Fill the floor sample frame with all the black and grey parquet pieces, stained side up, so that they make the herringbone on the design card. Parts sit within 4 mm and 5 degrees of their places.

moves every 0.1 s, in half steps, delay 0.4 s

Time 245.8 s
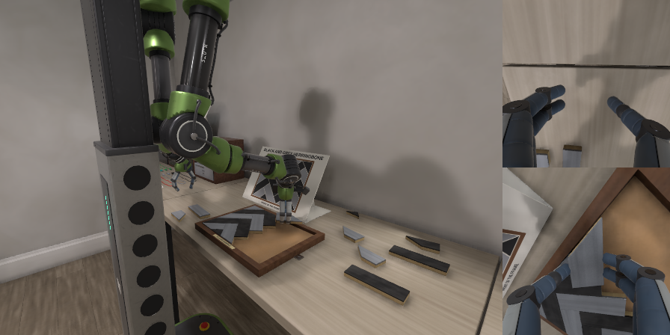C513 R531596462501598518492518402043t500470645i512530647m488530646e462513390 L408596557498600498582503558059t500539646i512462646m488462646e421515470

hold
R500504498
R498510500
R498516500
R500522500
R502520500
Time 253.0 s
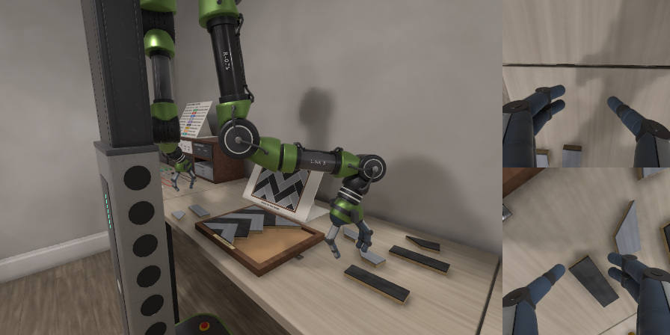C513 R569595400516599502595484527060t500461645i512538647m488538646e492517404 L408596557498600498582503558059t500539646i512462646m488462646e421515470

R526508458497466512500
R520514467499472510500
R513516475498480508500
R507516482500486502500
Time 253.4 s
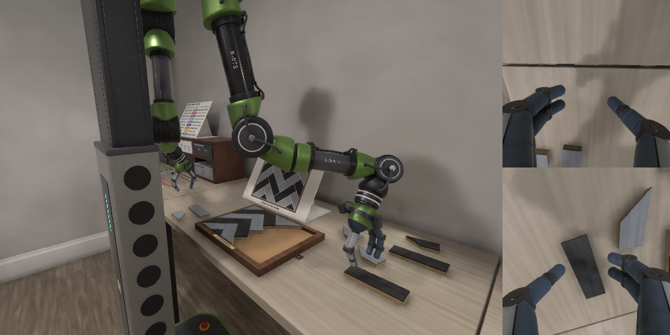C513 R575595391509600502585491551060t500461645i512538647m488538646e501516403 L408596557498600498582503558059t500539646i512462646m488462646e421515470

R501512490500492500500
R500508496
hold
hold
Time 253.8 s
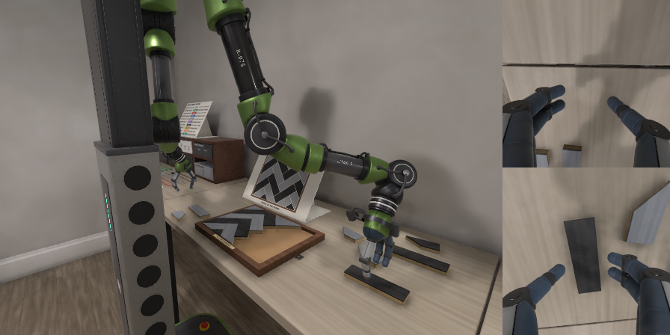C513 R579598385502600502576497565060t500461645i512538647m488538646e509514402 L408596557498600498582503558059t500539646i512462646m488462646e421515470

hold
hold
hold
R496498500
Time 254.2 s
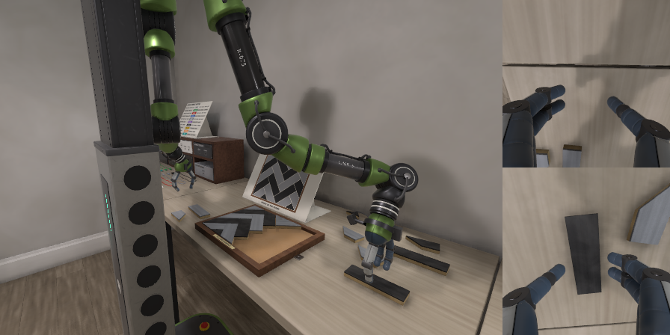C513 R579600385503600502574497567060t500461645i512538647m488538646e510513402 L408596557498600498582503558059t500539646i512462646m488462646e421515470

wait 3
R498506498
R498514496
R500522496498498500500
R500526496
R500526496
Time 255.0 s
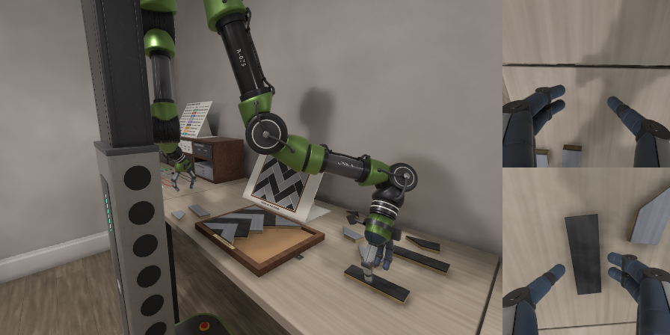C513 R579600385503600502574497567060t500461645i512538647m488538646e510513402 L408596557498600498582503558059t500539646i512462646m488462646e421515470

R498522498500500500500
hold
hold
R498500500
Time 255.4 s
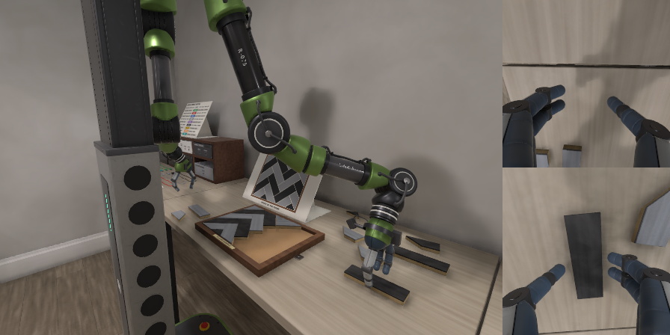C513 R579603384502600502574497567060t500461645i512538647m488538646e512513402 L408596557498600498582503558059t500539646i512462646m488462646e421515470

hold
hold
Rt500504500i500496500m500496500
Rt500505500i500495500m500495500
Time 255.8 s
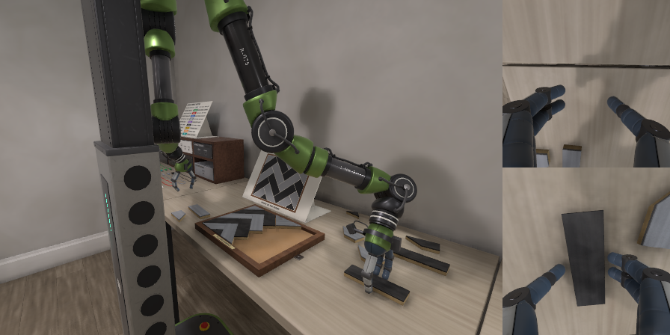C513 R579606384502600502574497567060t500461645i512538647m488538646e513512402 L408596557498600498582503558059t500539646i512462646m488462646e421515470

Rt500505500i500495500m500495500
R498498498t500505500i500495500m500495500
Rt500505500i500495500m500495500
Rt500505500i500495500m500495500
Rt500505500i500495500m500495500
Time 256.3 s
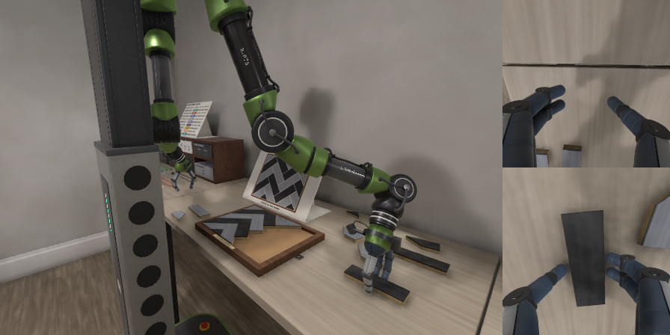C513 R579606384502600501574497567053t500465645i512535647m488535646e513512402 L408596557497600498582503558059t500539646i512462646m488462646e421515470

Rt500502500i500498500m500499500
Rt500505499i500496499m500497499
Rt500508498i500493498m500494499
Rt500509497
Rt500509498i500492499m500492499
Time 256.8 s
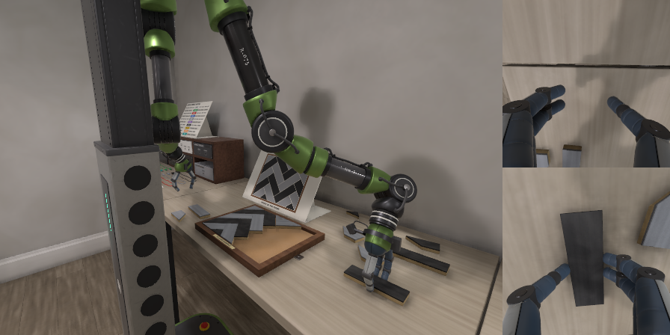C513 R579606384502600501574497567044t500469646i512531647m488531647e513512402 L408596557498600498582503558059t500539646i512462646m488462646e421515470

Ri500492498
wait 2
R498492500
R498484500502500500500
R498472500
R496462500
R492454506500498500500
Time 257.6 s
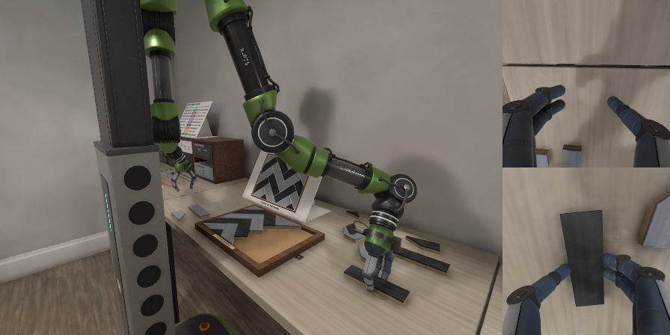C513 R579606384502600501574497567043t500470645i512530647m488530647e513512402 L408596557497600498582503558059t500539646i512462646m488462646e421515470

R485454517500494500500
R472462532500490500500
R463470548500484500500
R448482565500478500500
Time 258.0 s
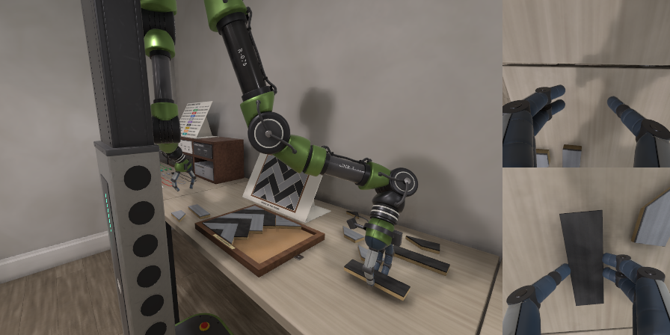C513 R579601384502600502574497567043t500470645i512530646m488530647e511513402 L408596557497600498582503558059t500539646i512462646m488462646e421515470

R437490580500474500500
R427496590502470500500
R423496595504468500500
R422498597506468498500
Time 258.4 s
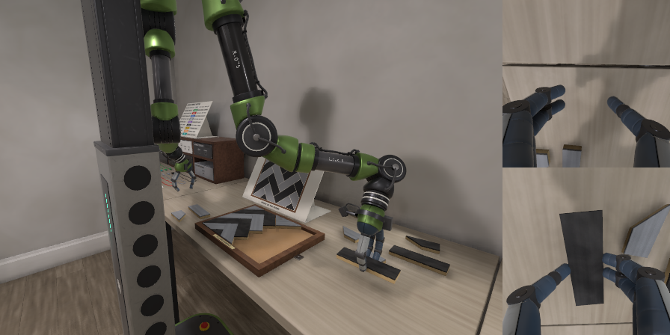C513 R574595390502600502569497573043t500470645i512530646m488530647e503515403 L408596557497600498582503558059t500539646i512462646m488462646e421515470

R419500595508468496500
R419500595512468495500
R419500595514468495500
R419498593516468495500
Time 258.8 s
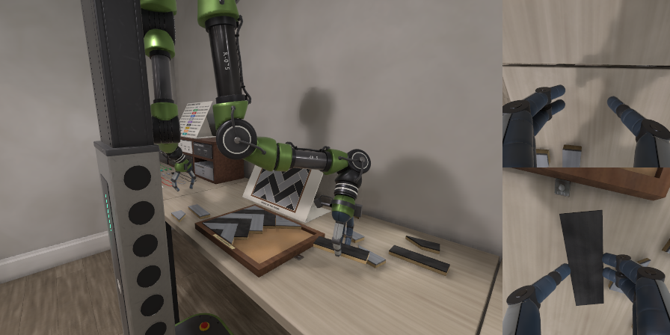C513 R564594404502600503556497583043t500470645i512530646m488530647e490517405 L408596557497600498582503558059t500539646i512462646m488462646e421515470

R417498593516468495500
R421500591516468497500
R427504590516470497500
R439506578514474499500
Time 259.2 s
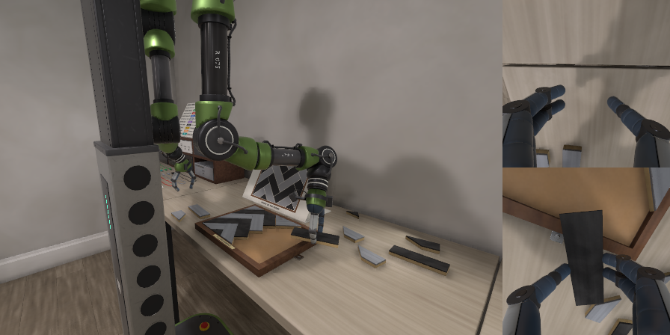C513 R548594424504600509537490593043t500470645i512530646m488530647e477517401 L408596557497600498582503558059t500539646i512462646m488462646e421515470

R450506565512478499500
R463508548510484499500
R474508534508488502500
R487506519
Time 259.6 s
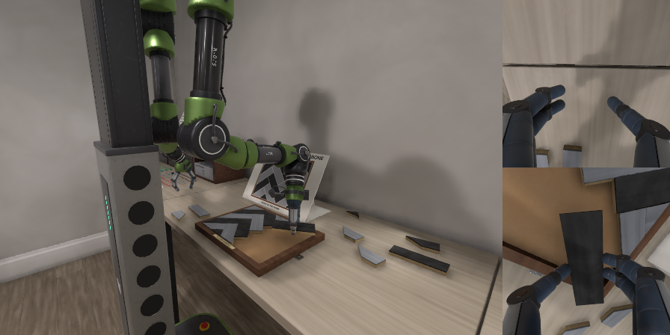C513 R536594438504598517520483596043t500470645i512530646m488530647e471516394 L408596557498600498582503558059t500539646i512462646m488462646e421515470

R496504508
R500502502502500500500
hold
hold
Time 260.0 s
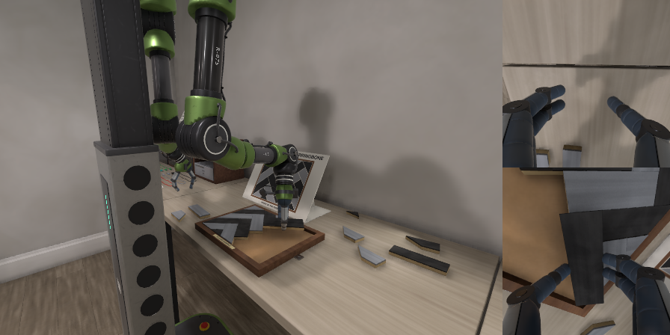C513 R528596449502597523508477597043t500470645i512530646m488530647e472516391 L408596557498600498582503558059t500539646i512462646m488462646e421515470

hold
hold
hold
R500500498
hold
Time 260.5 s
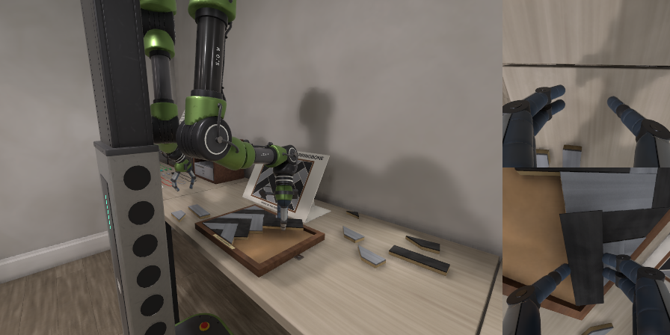C513 R528596449502597524508476597043t500470645i512530646m488530647e472516392 L408596557498600498582503558059t500539646i512462646m488462646e421515470

hold
R502504498
R502510498
R502518500
R500524500
R500524500
R500518498
R500510500
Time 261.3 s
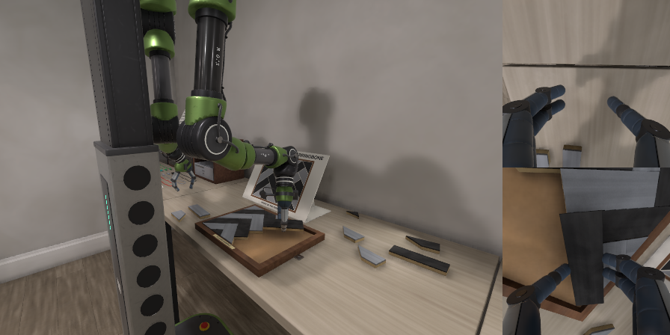C513 R528597449502597524508476597043t500470645i512530646m488530647e472516392 L408596557498600498582503558059t500539646i512462646m488462646e421515470

R500504498
Ri500494499m500493498
hold
R500500498498500500500
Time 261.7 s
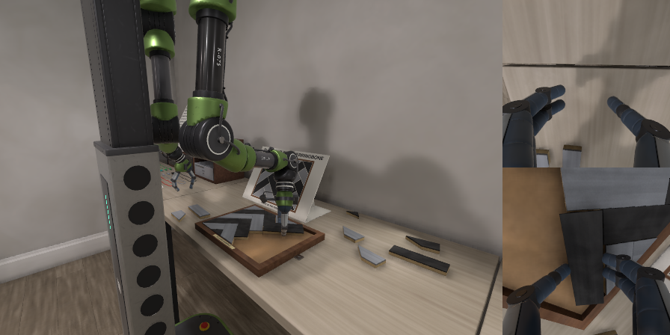C513 R528602449502597524508476597043t500470645i512530646m488530647e473516393 L408596557498600498582503558059t500539646i512462646m488462646e421515470

hold
R500498500
R498498500
Rt500507499i500495500m500495499
Rt500502500i500498500m500498500
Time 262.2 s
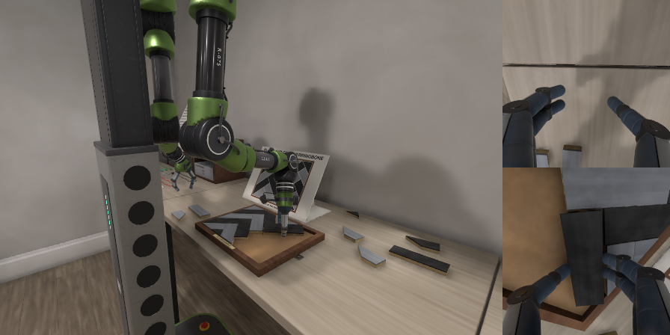C513 R528602449502597524508476597043t500470645i512530646m488530646e473516393 L408596557498600498582503558059t500539646i512462646m488462646e421515470

Rt500499500i500501500m500501500
Rt500498500i500502500m500502500
Rt500497500i500503500m500503500
Rt500496500i500504500m500504500
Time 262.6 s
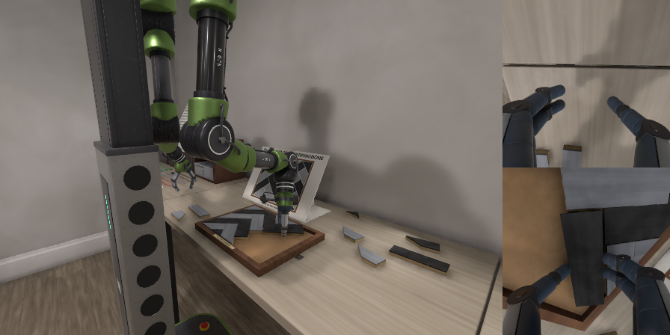C513 R528602449502597523508477597043t500470645i512530647m488530646e474516393 L408596557498600498582503558059t500539646i512462646m488462646e421515470

Rt500494500i500506500m500506500
Rt500495500
Rt500496500
Rt500497500
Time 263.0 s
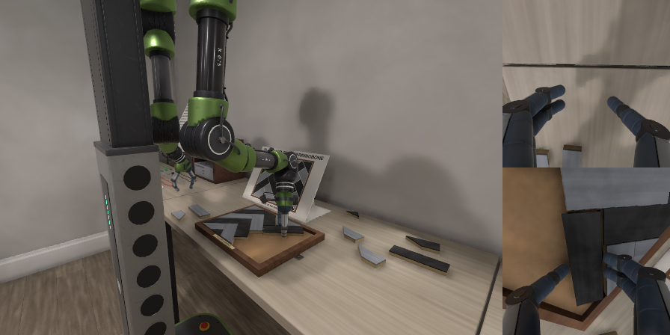C513 R528602449502597523508477597048t500467645i512532647m488532647e474516393 L408596557498600498582503558059t500539646i512462646m488462646e421515470

Rt500497500
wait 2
R500500504t500498500
R500500508
R501500512
R499500514
R499500514
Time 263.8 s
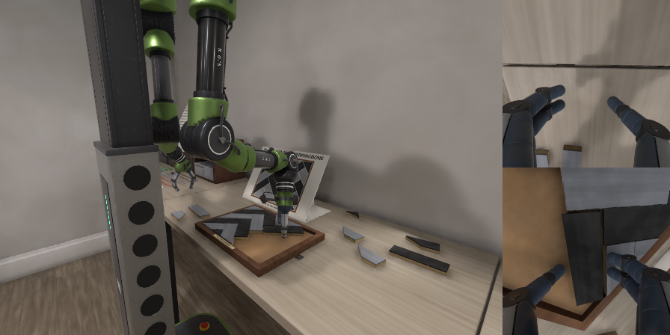C513 R528602449502597523508477597059t500461645i512538647m488537647e474516393 L408596557498600498582503558059t500539646i512462646m488462646e421515470

R499500512t500500501
R498500508t500501501
hold
Rt500503500
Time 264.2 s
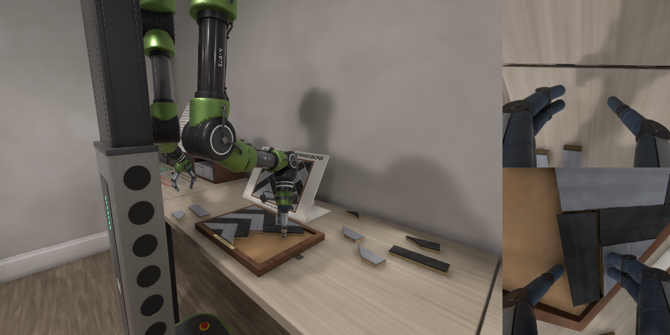C513 R528602451502597523508477597061t500459645i512538647m488537647e475516394 L408596557498600498582503558059t500539646i512462646m488462646e421515470

R500502500
Rt500503500
hold
R498502502
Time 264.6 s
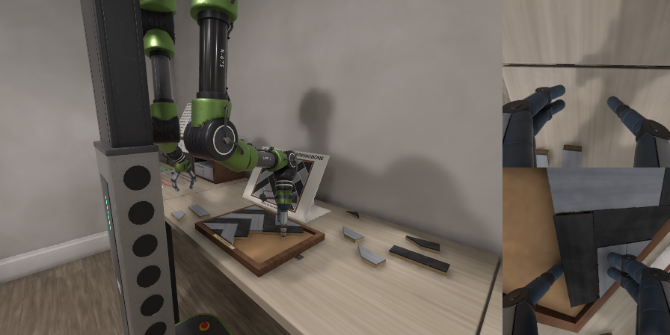C513 R528602453502597523508477597062t500459646i512538647m488537647e476516395 L408596557498600498582503558059t500539646i512462646m488462646e421515470

R496500502t500502500
R494500504
R494502504t500502500
R494502504
hold
